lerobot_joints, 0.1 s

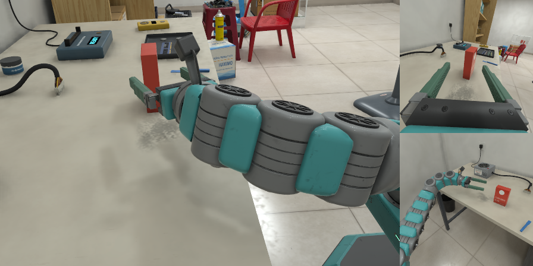R joints -82 21 25 0 71 -33 73, 674 121 883, 36 -93 -8, -93 -36 1, 80. Torso joints 215. Camera 636 732 1118, -4 -87 -49, -100 6 -4
{"j1.pos": -82.3, "j2.pos": 21.1, "j3.pos": 25.2, "j4.pos": -0.2, "j5.pos": 71.2, "j6.pos": -32.8, "j7.pos": 72.7, "grip.pos": 100, "t1.pos": 214.9}

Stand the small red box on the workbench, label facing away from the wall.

{"done": true}
